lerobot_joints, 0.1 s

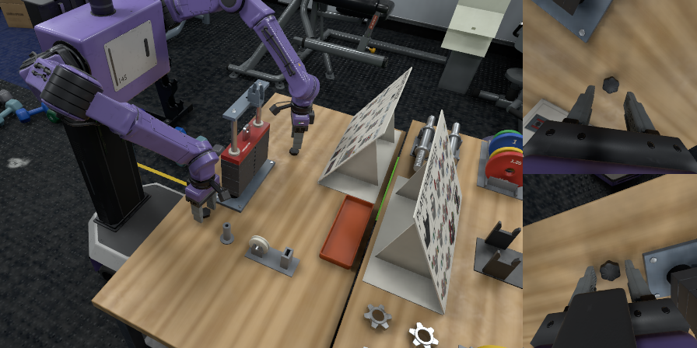R joints 117 28 32 103 -56 -51 -107, 482 -194 760, 0 0 -100, 11 99 0, 50. L joints 117 2 11 70 1 -57 56, 606 193 805, 0 0 -100, -46 89 0, 50. Torso joints 690. Base. Camera 923 -804 1631, -29 66 -69, 90 44 5
{"right_j1.pos": 116.9, "right_j2.pos": 28.0, "right_j3.pos": 31.6, "right_j4.pos": 102.8, "right_j5.pos": -55.7, "right_j6.pos": -51.4, "right_j7.pos": -107.2, "right_grip.pos": 54, "left_j1.pos": 117.2, "left_j2.pos": 1.8, "left_j3.pos": 11.5, "left_j4.pos": 69.7, "left_j5.pos": 0.8, "left_j6.pos": -57.3, "left_j7.pos": 56.0, "left_grip.pos": 53, "t1.pos": 690.0, "forward.pos": 0.0, "left.pos": 0.0, "turn_left.pos": 0.0}

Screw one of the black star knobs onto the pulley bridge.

{"right_j1.pos": 116.8, "right_j2.pos": 27.8, "right_j3.pos": 31.4, "right_j4.pos": 102.8, "right_j5.pos": -55.9, "right_j6.pos": -50.9, "right_j7.pos": -106.5, "right_grip.pos": 54, "left_j1.pos": 115.7, "left_j2.pos": 1.5, "left_j3.pos": 11.3, "left_j4.pos": 69.2, "left_j5.pos": 0.4, "left_j6.pos": -55.9, "left_j7.pos": 55.6, "left_grip.pos": 53, "t1.pos": 690.1, "forward.pos": 0.0, "left.pos": 0.0, "turn_left.pos": 0.0}
